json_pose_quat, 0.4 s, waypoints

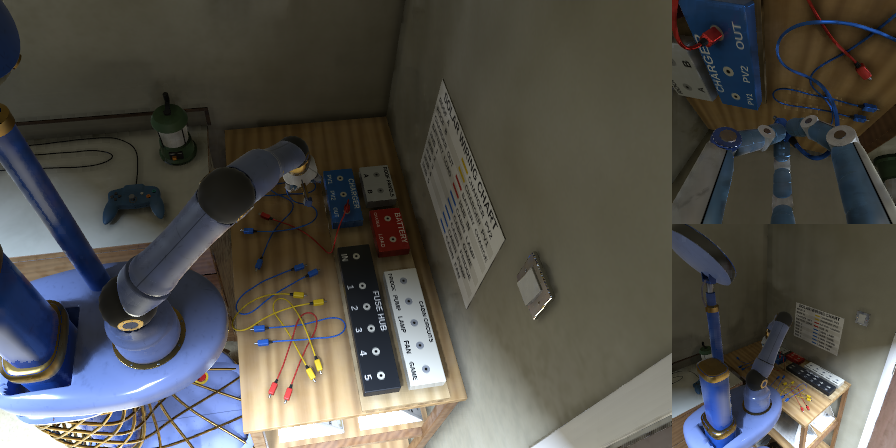R 452 390 938, 14 41 -90, -92 38 4, 5, tips 0 -7 142, 12 4 144, -12 4 145. Base. Camera 350 -536 2098, 12 55 -83, 99 -15 4
{"arm": {"position": [0.452, 0.390, 0.938], "rotation": [0.174, -0.539, 0.813, 0.138], "gripper": 0.005, "thumb": [0.000, -0.007, 0.142], "index": [0.012, 0.004, 0.144], "middle": [-0.012, 0.004, 0.145]}, "base": [0.000, 0.000, 0.000]}

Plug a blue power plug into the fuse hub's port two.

{"arm": {"position": [0.464, 0.305, 0.951], "rotation": [0.018, -0.384, 0.886, 0.258], "gripper": 0.006, "thumb": [0.000, -0.004, 0.141], "index": [-0.014, -0.003, 0.127], "middle": [0.015, -0.002, 0.127]}}
